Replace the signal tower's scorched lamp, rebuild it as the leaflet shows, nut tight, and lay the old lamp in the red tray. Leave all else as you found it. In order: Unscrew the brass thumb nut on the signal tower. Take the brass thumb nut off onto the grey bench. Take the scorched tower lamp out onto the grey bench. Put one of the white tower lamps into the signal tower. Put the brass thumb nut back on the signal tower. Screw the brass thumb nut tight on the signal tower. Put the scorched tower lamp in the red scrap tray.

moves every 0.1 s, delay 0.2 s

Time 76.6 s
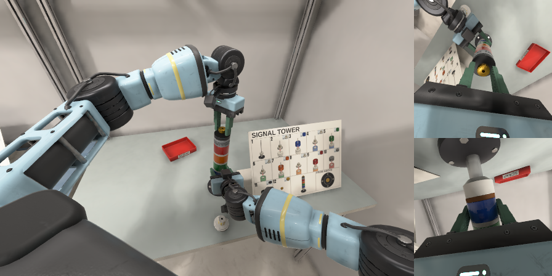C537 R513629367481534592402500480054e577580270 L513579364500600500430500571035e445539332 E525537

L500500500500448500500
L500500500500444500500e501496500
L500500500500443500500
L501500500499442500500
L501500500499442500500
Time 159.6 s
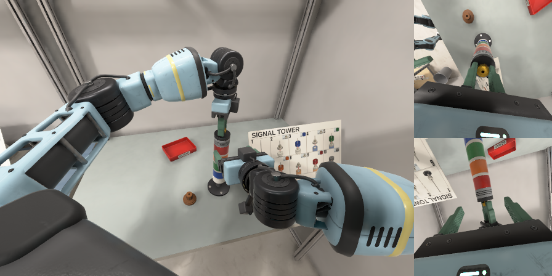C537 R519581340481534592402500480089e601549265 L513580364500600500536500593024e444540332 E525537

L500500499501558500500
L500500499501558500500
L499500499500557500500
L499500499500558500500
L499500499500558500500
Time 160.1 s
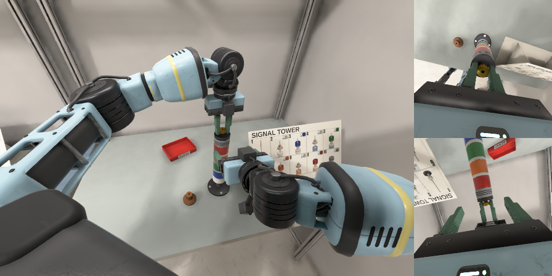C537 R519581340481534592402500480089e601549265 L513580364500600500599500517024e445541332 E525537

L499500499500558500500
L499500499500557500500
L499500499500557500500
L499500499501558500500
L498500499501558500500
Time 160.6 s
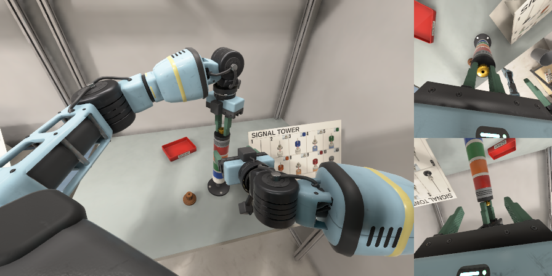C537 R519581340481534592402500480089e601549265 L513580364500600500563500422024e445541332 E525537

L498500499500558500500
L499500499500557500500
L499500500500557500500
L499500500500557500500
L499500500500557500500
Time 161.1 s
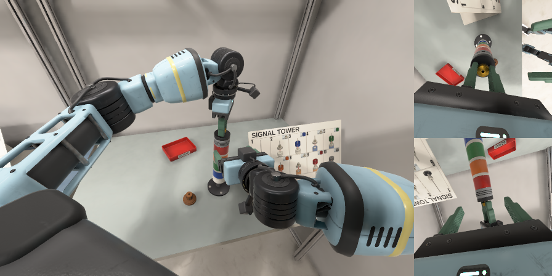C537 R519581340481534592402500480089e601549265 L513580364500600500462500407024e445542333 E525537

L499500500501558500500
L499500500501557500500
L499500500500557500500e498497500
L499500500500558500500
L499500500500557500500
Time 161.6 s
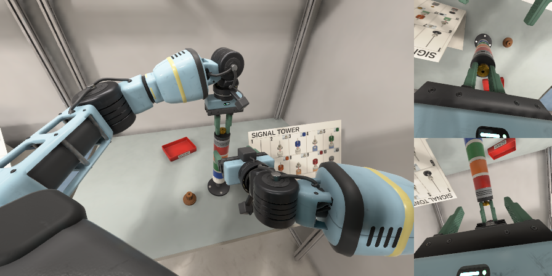C537 R519581340481534592402500480089e601549265 L513580364500600500401500488024e445542333 E525537

L499500500500548500500
L499500500500535500500
L499500500500523500500
L499500500500514500500
L499500500500508500500
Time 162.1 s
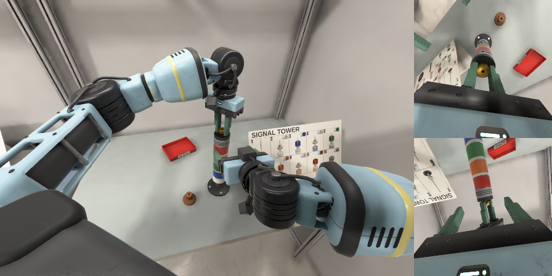C537 R519580340481534592402500480089e601549265 L513580364500600500426500567024e445541332 E525537

hold
hold
L499500500500487500511
L499500500500474500500
L500500500500459500500
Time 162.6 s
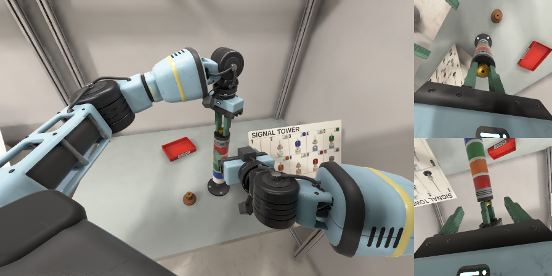C537 R519580340481534592402500480089e601549265 L513580364500600500432500573024e445541332 E525537

L501500500500449500500
L501500500500444500500
L500500500500443500500
L500500500500443500500
L500500500500443500500
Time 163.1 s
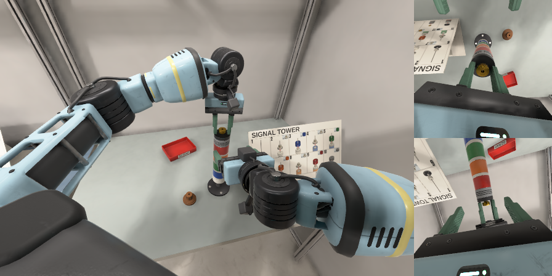C537 R519580340481534592402500480089e601549265 L513580364500600500400500496035e445541332 E525537

L500500500500443500500
L500500500500443499500e499497500
L500500500500443499500
L500500500499443500500
L500501499499444500500
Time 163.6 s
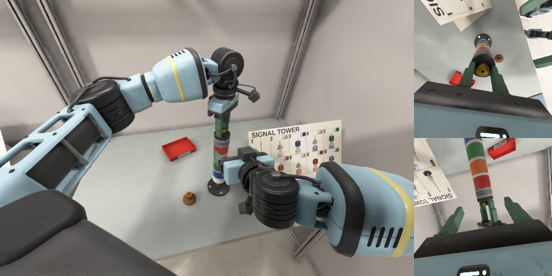C537 R519580340481534592402500480089e601549265 L513580364500600500455500411035e445541333 E525537

L500500500500450500500
L500499500500466500500
L500500500500484500465
L500500500500504500500
L500500500500520500500
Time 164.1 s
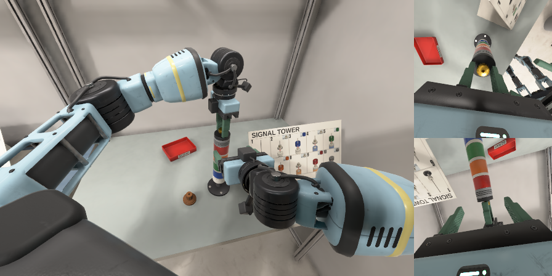C537 R519581340481534592402500480089e601549265 L513580364500600500535500406034e445541333 E525537

L500500500500535500500
L500500500500546500500
L500500500500551500500
L500500500500552500500
L500500499501552500500
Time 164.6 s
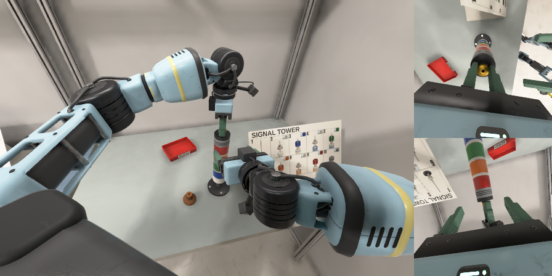C537 R519581340481534592402500480089e601549265 L513580364500600500481500402024e445541333 E525537

L500500499501551500500
L500500499500548500500
L500500499500544500500
L499500499500537500500
L499500499500531500500
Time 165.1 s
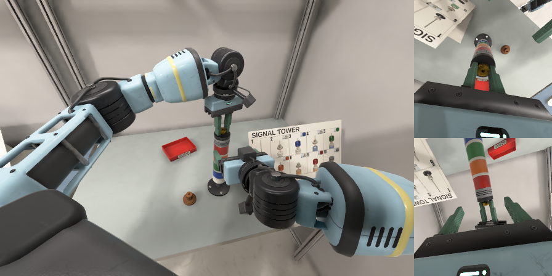C537 R519581340481534592402500480089e601549265 L513580364500600500410500456024e445542333 E525537

L499500499500528500500
L499500500500526500500
L499500500500521500500
L499500500500514500500
L499500500500507500500
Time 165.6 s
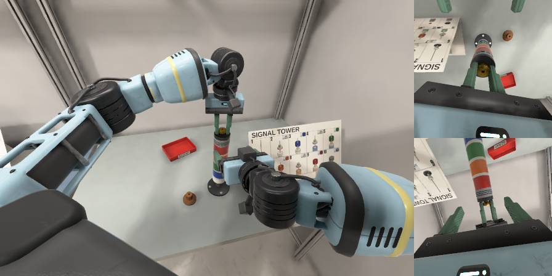C537 R519581340481534592402500480089e601549265 L513580364500600500400500507025e445542333 E525537

hold
hold
L499500500500504500500
L499500500500509500500
L499500500500511500500
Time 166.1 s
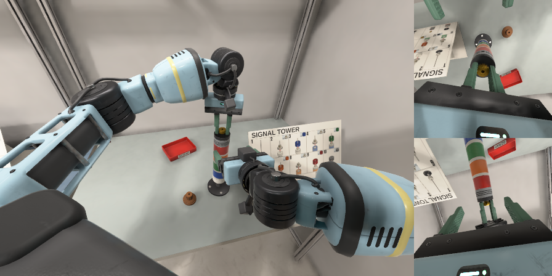C537 R519581340481534592402500480089e601549265 L513580364500600500401500517024e445542333 E525537

L499500500500512500500
hold
L499500500500504500500
hold
hold
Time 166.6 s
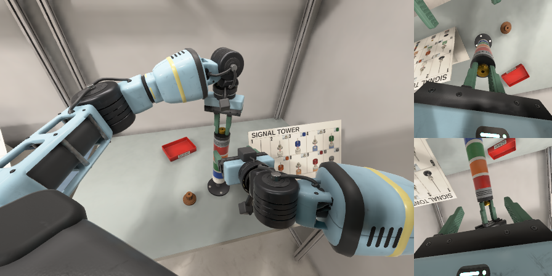C537 R519581340481534592402500480089e601549265 L513580364500600500405500532024e445542333 E525537

L499500500500502500531
hold
hold
hold
hold
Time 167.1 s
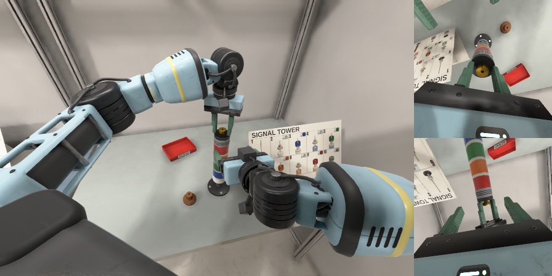C537 R519581340481534592402500480089e601549265 L513580364500600500406500533047e445542333 E525537

hold
L500500500500497500500
L500499500500491500500
L500497500500481500500
L500495500500469500500
L500494500500458500500e500493499
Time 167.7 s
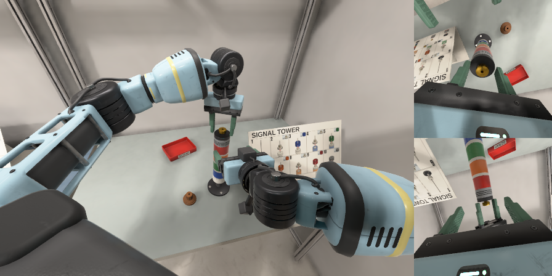C537 R519581340481534592402500480089e601549265 L513580364500600500404500528055e445542333 E525537

L500493500500450500500
L500492500500445500500
L500493500499444500500
L500492500499443500500
L500492500500443500500
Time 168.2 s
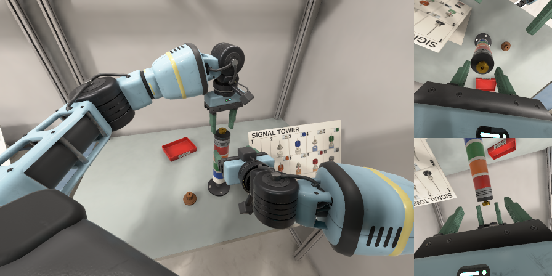C537 R519581340481534592402500480089e601549265 L513577364500600500413500451055e445539333 E525537

L500493500500444500500
L500492500500444500500
L500492500500444500500
L500492500500445500500
L500493500499449500500
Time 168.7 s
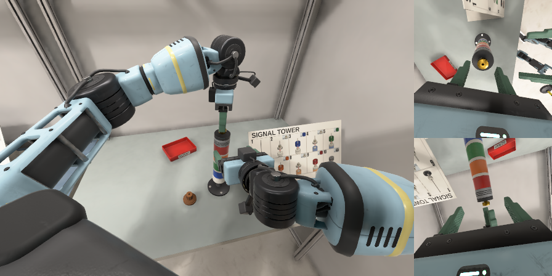C537 R519581340481534592402500480089e601549265 L513573364500600500499500400055e446537332 E525537

L499495499499456500500
L496497496497463499500e494493500
L491499493494470498500e485490499
L486500490491473497500
L483501486489473496500
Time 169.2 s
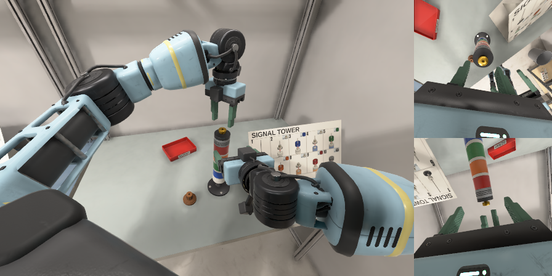C537 R519581340481534592402500480089e601549265 L512570363501600498577498436055e445535332 E525537

L482502484487472495500
L481502484486471495500
L481501484486471495500
L481501485486471495500
L482502486486471494500
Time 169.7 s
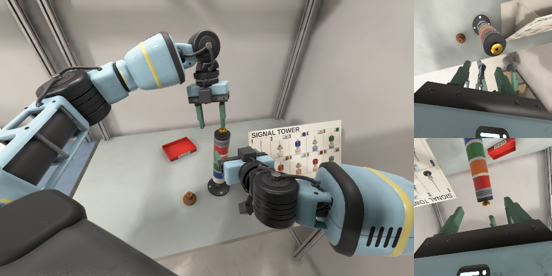C537 R519581340481534592402500480089e601549265 L504570356514597481597483484055e430537332 E525537

L482503486486472494500
L482509488487473495500
L483518491488474496500
L484529495489477496500
L485540498490479496500
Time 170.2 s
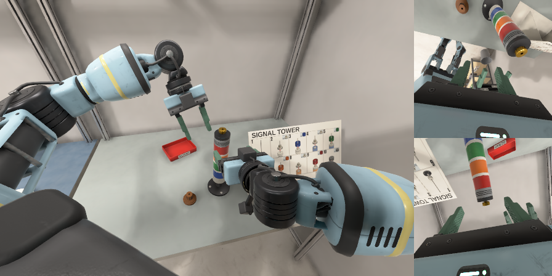C537 R519581340481534592402500480089e601549265 L494573349537589472588477540055e409544327 E525537

L485547500491481496500
L485551502491481496500
L485552502491481497500
L484552502491481497500
L484551502492481497500
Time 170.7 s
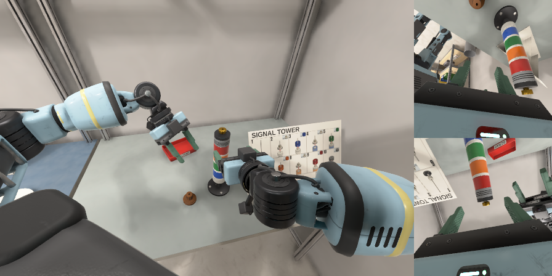C537 R519581340481534592402500480089e601549265 L486594348554580474563482575055e393554318 E525537

L484551503492482496500
L485550503492482496500
L486548503492482497500
L487542502493485498500
L490531502495489498500
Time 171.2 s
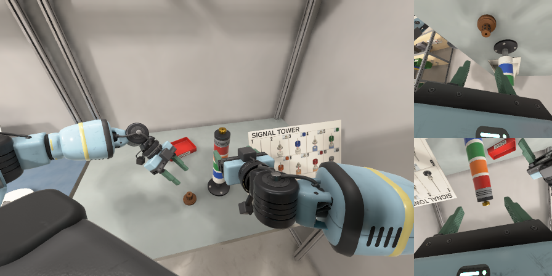C537 R519581340481534592402500480089e601549265 L478622349567573482533493594055e385562310 E525537

L494519501497493499500
L498508500499497500500
L500502500500499500500
hold
hold
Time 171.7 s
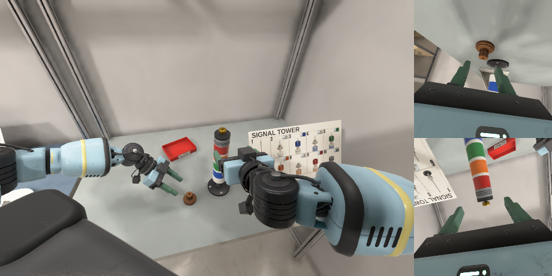C537 R519581340481534592402500480089e601549265 L473636350571570489515500599055e383566308 E525537

L502502500
L504504500
L507508498
L509512498e507503506
L512515497
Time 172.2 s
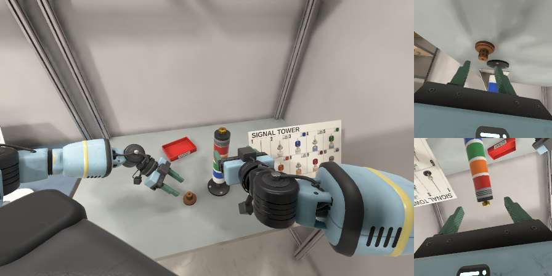C537 R519581340481534592402500480089e601549265 L474638350571569489515500599055e384566308 E525537

L515516498
L515517497
L514516497
L512514497
L509510498
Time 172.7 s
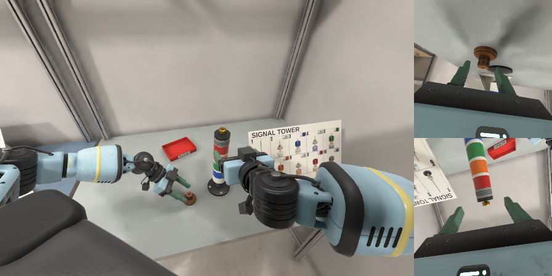C537 R519581340481534592402500480089e601549265 L481646348571569489515500599055e389570311 E525537

L505506499
L502503500
hold
hold
L500500500500500500460
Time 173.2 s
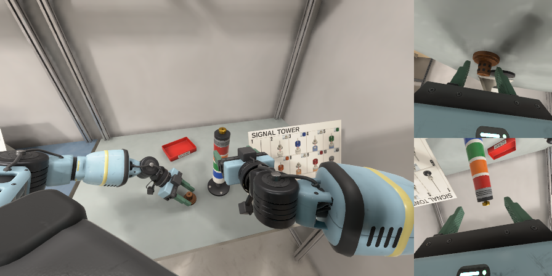C537 R519581340481534592402500480089e601549265 L485650347571570489515500599055e392573313 E525537

L500500500500500500460
L500500500500500500460
L500500500500500500466
hold
hold
